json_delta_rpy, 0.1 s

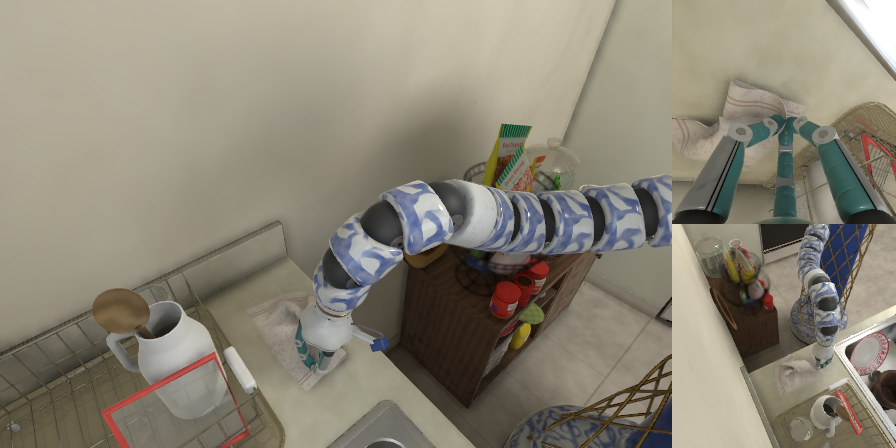R 838 92 954, 25 8 -96, 65 72 23, 0, tips 0 -9 148, 4 5 147, -6 6 148. Camera 733 441 1573, 12 -76 -64, -99 -12 -4

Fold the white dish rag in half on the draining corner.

{"arm": {"position": {"x": 0.2, "y": 0.3, "z": -3.0}, "grip": 0.29}}
